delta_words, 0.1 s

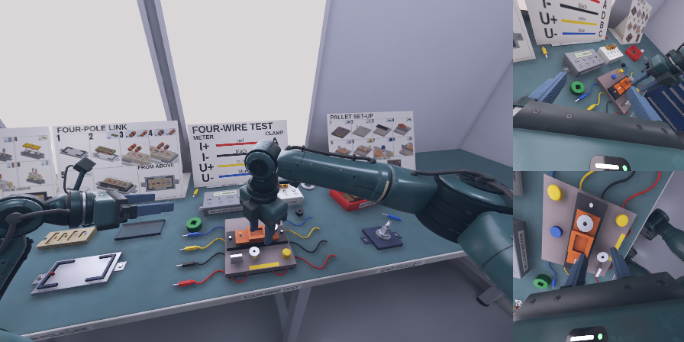R 12 368 312, -1 100 1, 66 1 -75, 42. L -242 293 342, 67 40 62, 74 -28 -62, 110. Base. Camera 458, 0 51 86, 100 0 0

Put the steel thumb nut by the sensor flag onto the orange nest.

R left 4 down 1 near 6 ccw 28 L right 0 B500500500
